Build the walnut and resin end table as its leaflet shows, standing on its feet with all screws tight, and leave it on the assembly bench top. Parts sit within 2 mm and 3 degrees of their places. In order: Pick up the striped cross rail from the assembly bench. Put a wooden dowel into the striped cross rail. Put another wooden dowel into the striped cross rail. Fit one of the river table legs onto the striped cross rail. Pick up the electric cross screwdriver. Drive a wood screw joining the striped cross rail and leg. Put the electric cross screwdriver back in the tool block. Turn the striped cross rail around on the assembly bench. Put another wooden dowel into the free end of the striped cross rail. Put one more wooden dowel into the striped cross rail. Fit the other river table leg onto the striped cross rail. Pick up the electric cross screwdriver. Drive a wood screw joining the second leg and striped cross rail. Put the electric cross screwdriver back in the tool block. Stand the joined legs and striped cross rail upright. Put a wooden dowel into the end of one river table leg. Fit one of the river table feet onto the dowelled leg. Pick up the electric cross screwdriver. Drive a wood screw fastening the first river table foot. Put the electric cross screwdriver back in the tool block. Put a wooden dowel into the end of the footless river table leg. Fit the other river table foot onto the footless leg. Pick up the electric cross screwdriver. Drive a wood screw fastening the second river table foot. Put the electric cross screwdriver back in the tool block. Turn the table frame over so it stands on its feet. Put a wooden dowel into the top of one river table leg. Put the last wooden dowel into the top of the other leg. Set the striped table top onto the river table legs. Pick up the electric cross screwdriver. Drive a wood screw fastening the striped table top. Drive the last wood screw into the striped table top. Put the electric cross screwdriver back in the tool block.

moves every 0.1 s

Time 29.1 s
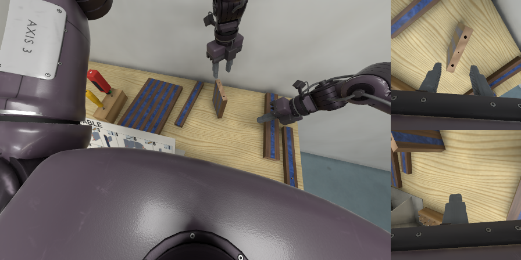C565 R567619314448584513584554491000e628540240 L527595358508600501590493543048e454516320

R531510460498507515500 L511534504500527508500e546503492
R528509464498506514500 L507540503500519506500e533518499
R521506471499505512500 L503537500500510503500e519520503
R515504477499504508500 L500529499
R508502486499502504500 L498516499
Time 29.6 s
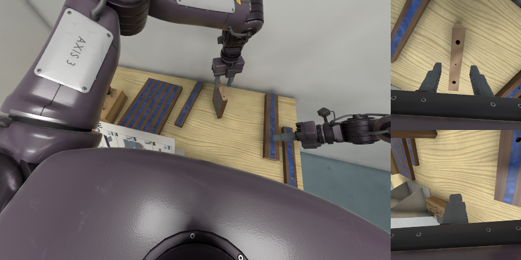C565 R580623298432571518569570482000e629548213 L531614359500600499598500520048e469522319

hold
R500500499
R499499500500500500500
R499499499
R499499499
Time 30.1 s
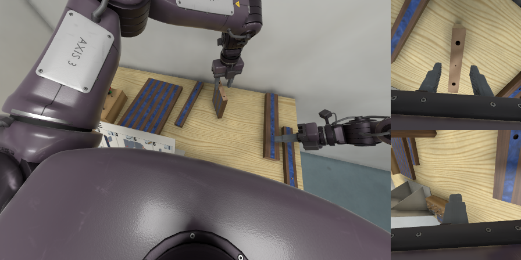C565 R580623298432571518568571482000e629548212 L531614359500600500598500520048e469523320

R499499500
R498499501 L497500499
R498499501 L497500499
hold
hold
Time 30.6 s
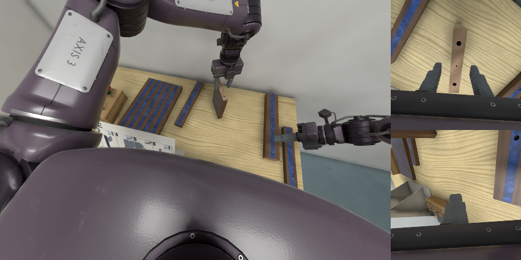C565 R580623298432571518568571482000e629548213 L530614359500600500598500520048e468523320

L499508498
L500516498
L500520499
L499519500
L498516499
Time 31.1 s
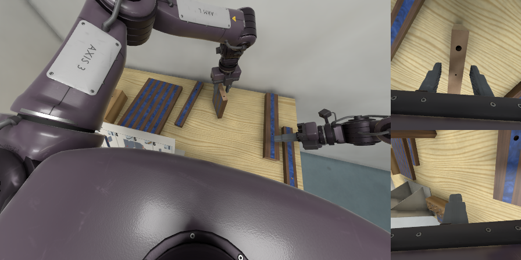C565 R580623298432571518568571482000e629548213 L531623358500600499598500520048e469527321

L499512499501501500500
R499499499 L499506499
hold
hold
L498499499500500500460
L498499499500500500460
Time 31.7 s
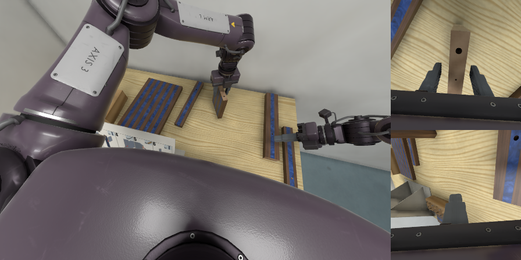C565 R580623298432571518568571482000e629548213 L531626358500600500598500519048e470529321

L499499499500500500460
L499499499500500500460
L499500499500500500472
hold
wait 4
L498493499
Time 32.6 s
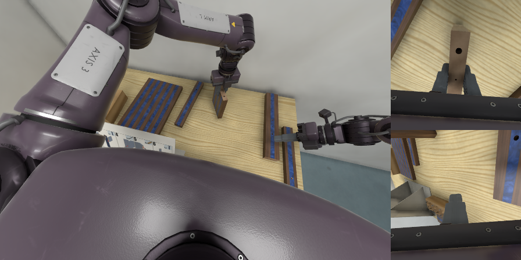C565 R580623298432571518568571482000e629548213 L531626359500600500598500519021e470529321

L499486499
L499483499
L499485498
L499490499
hold
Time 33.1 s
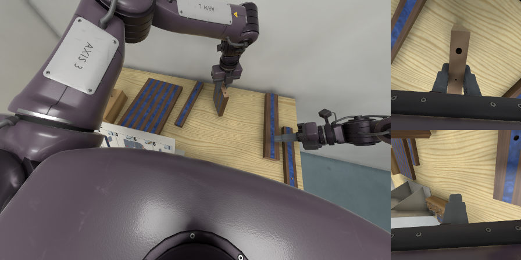C565 R580623298432571518568571482000e629548213 L531620358500600500598500519021e469526321

hold
hold
hold
R499497499 L499497499
R499493499e501494504 L498492499e503494499
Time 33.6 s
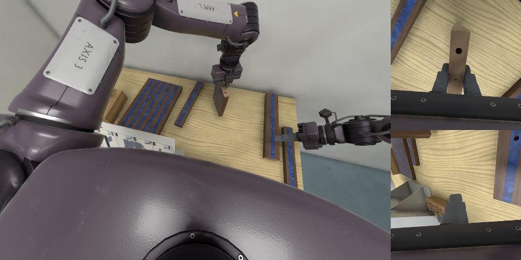C565 R580623298432571518568571482000e629548212 L531620358500600500598500519021e469526320

R499487499e501487504 L498486499e502488499
R499482499e501481504 L499480499e503483499
R498477499e500479503 L499476499e503480499
R499472499e500477502 L499471499e503476499
R499472499e500477502 L498471499e502476499
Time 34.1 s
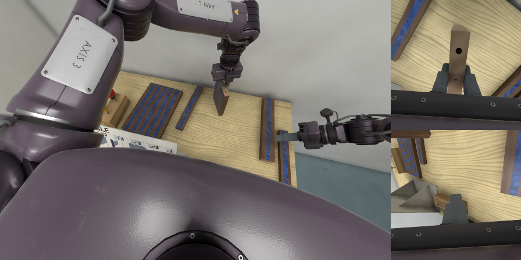C565 R580621298432571518568571482000e629549212 L531618358500600500598500519021e469526320

R499476499e501477504 L498475499e502479499
R498477499e501478504 L499476499e503480499
R499477500e501478504 L499477499e503480499
R499479499e501478504 L499478499e503480499
R499478499e501478504 L498478499e503480499
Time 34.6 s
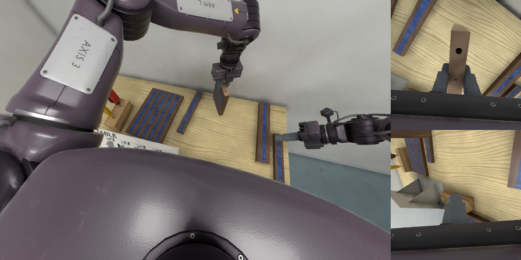C565 R580621298432571518568571482000e629549212 L531618358500600500598500519021e469526320

R499478499e501478504 L498478499e503481500
R498478499e501478504 L498477499e503480500
R498477499e501477504 L499476499e503479499
R499477499e501477504 L499475499e503479499
R499479499e501478505 L499479498e503481500
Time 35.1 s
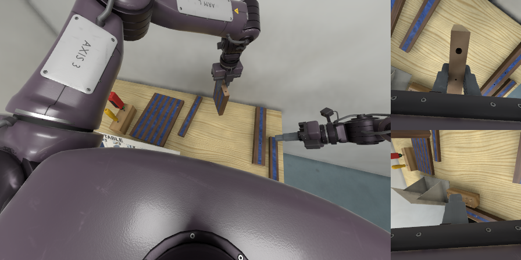C565 R580621298432571518568571482000e629549212 L531618358500600500598500519021e469526320

R499486498e501480506 L498485498e503485500
R499492499e501487505 L498492499e504492499
hold
hold
hold
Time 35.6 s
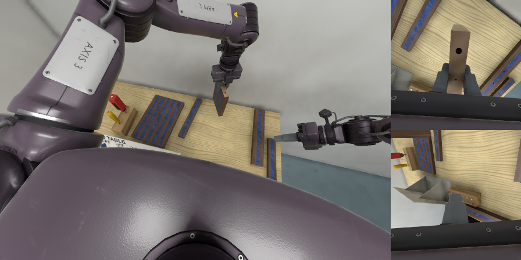C565 R580623298432571518568571482000e629548212 L531620358500600500598500519021e469525320

hold
hold
R490509497494508507540 L495506485500493499500
R481521496488516514540 L492516470500486499500
R476529495485521519540 L489523460500482500500
R474531495483524522540 L488525457499480500500
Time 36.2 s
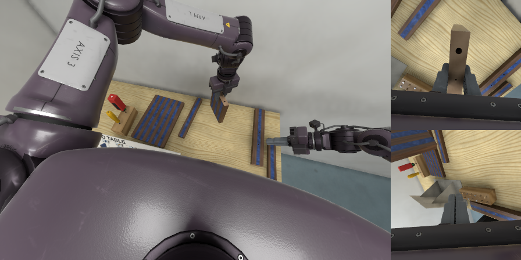C565 R574631297424560522549577459008e629549213 L528626348500600501593499536021e462528323

R474533494480524523540 L488527454499479500500
R474534494479522524528 L488527453499479500500e492518505
R475534494479520525500 L488528453499479500500
R475533494479518526500 L488528454499478500500
R474533493478516527500 L488527454499478500500
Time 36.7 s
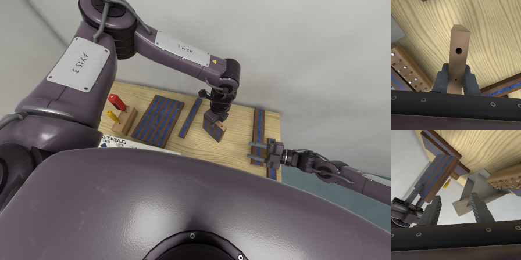C565 R560650295413534536491561422050e629558225 L522643323500600500571500570021e456540326

R474533493477514528500 L488527456499479500500
R474533493477512529500 L490528464500483500500
R474532493478510528500 L492529473500488500500
R472527497481508524500 L495526485499494500500e507517498
R470520503485506519500 L498521495499498500500
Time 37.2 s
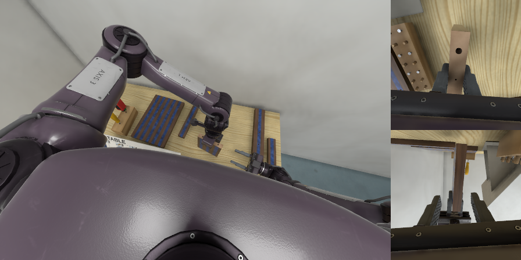C565 R546667292411505546455511411050e618588231 L518659306500600499549500587021e457552327

R472511508492504510500 L499511501
R476503510
R485500507500500500500
L499498499501500500500
hold
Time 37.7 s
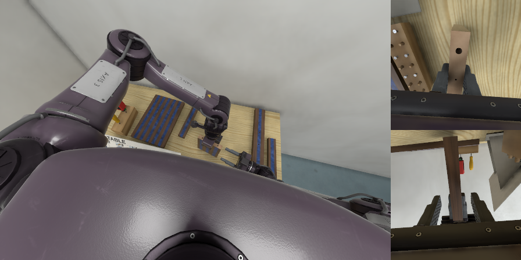C565 R537670296412500548452500412050e612596232 L519662306501600500549500587021e458554326

hold
R491499504 L499502499
R482498509 L499506500
R475498512 L499507500
R474500514 L499505500
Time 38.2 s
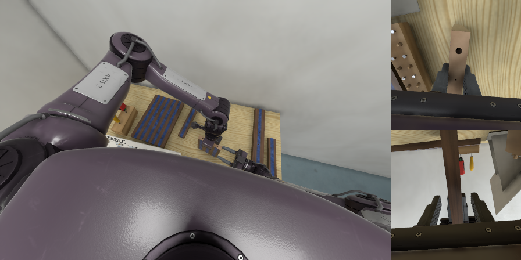C565 R531669299412500548452500412050e610597235 L519664306500600500549500587021e459556326

R473500514 L499503499
R474499513 L499501499
R476499512e489506514 L499500499
R479499511 L499500499
R482499509
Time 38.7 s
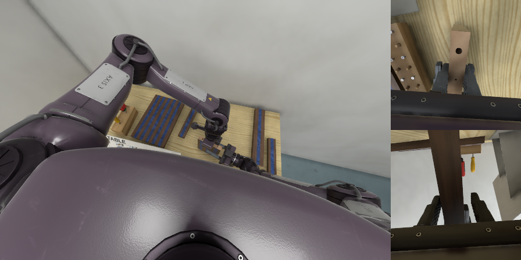C565 R517670307412500548452500412050e604601241 L519665307500600500549500587021e459556326

R487499506
R493499502
hold
hold
R499499500500500500460
R499499500500500500460
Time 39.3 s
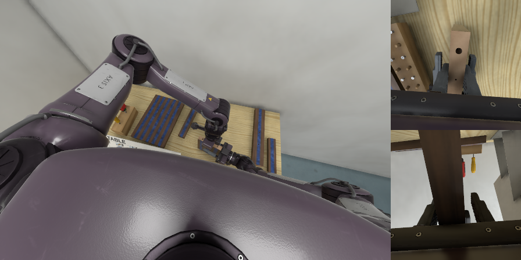C565 R514669309412500548452500412050e603602242 L519665307500600500549500587021e459556326

R499499500500500500460
R499500500500500500460
R499500499500500500467
hold
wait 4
L499499499500500500500
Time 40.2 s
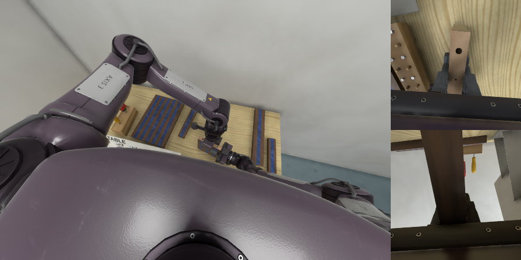C565 R514669309413500548452500413022e603602242 L519665306500600500548500587022e459556326

hold
hold
hold
L499499500500500500518
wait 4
L499500499
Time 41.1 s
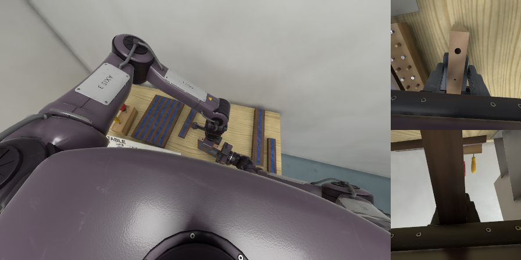C565 R514669309412500548452500412022e603602242 L519665307500600500548500588040e459556326

hold
hold
hold
L498480499
L497460498500501499480
L496451494500507499500
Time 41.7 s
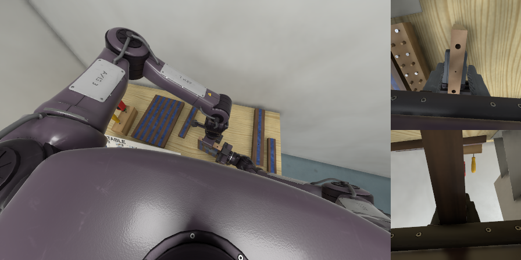C565 R514669309412500548452500412022e603602242 L518657306501600500549499587040e457552326

L494452488500514500500e493469501
L491460482500525501500e498470499
L489469477500534501500e497474499
L488474475500537500500e497478498
L488476474500538500500e499478497
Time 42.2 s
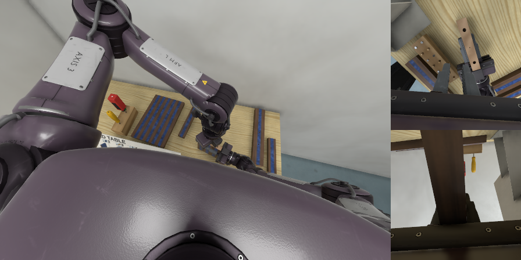C565 R514669309412499548452500412022e603602242 L514636296501600500585499553020e454537326

L489479476500538500500
L490480479500538500500
R498500500 L491480484500538500500
L493483488500538500500
L493502490500536500500
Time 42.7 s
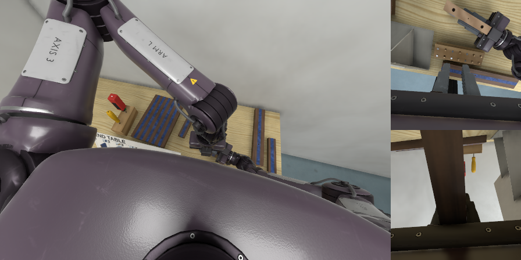C565 R514669309412499548452500412022e603602243 L510625287501600500598499482020e454527324

L492521490500536500500e509504500
L491527490500537500500
L491525490501537500500
L491526489501537500500
L490530487500538500500
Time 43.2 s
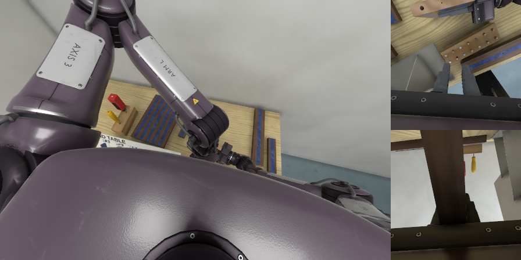C565 R514669309412499548452500412022e603602243 L505639281500600500563500423020e460531325

L489532485500539500500
L488533485500539500500e517516499
L488533485500538500500e519516497
L489533486500536499500e519516496
L491534489500529499500e517520496
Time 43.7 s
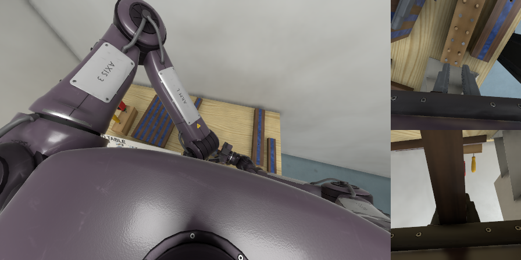C565 R514669309412499548452500412022e603602243 L500658273500600500496500400020e471541323

L493535492500521500500e507530499
L495530495500511500500e493536502
L497522498e487530503
L498513500e489520501
L499508500e491512502
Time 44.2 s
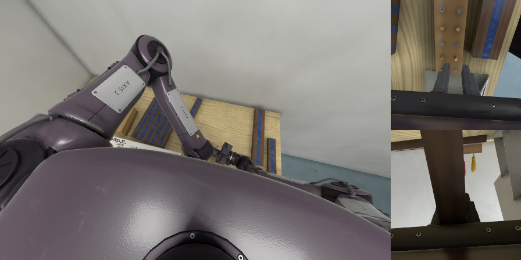C565 R514669309412499548452500412022e603602243 L498672271500600500476500403020e470556323

Le492509501
L500501500e492507501
Le494504501
hold
hold
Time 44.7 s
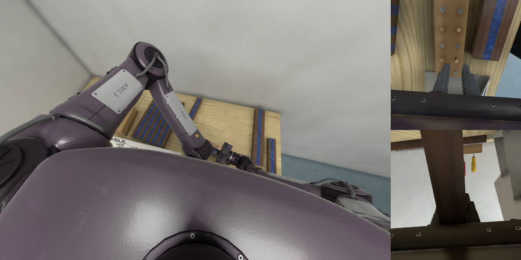C565 R514670309412499548452500412022e603603243 L498673272500600500476500403020e467560324

hold
L499505498e497508499
L499511498e494514499
L499515499e490519498
L499516499e487522497
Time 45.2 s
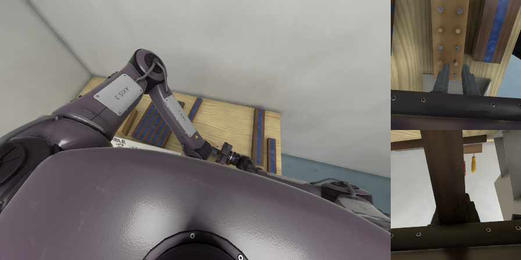C565 R514669309413499548452500413022e603602243 L498677271500600500476500403020e465565323

L499515499e488520497
L499513499e491515497
L499510499e491512498
L499507500e493510497
L499504500e496505499
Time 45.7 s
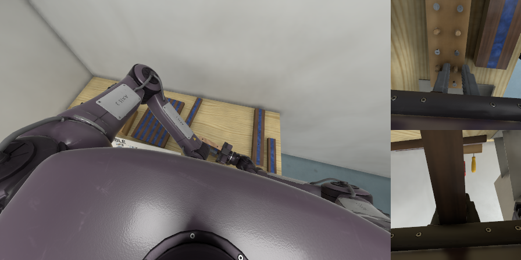C565 R514669309413499548452500413022e603602243 L498684271500600500476500403020e460574321

Le499500500
hold
L500499499500501500480
hold
hold
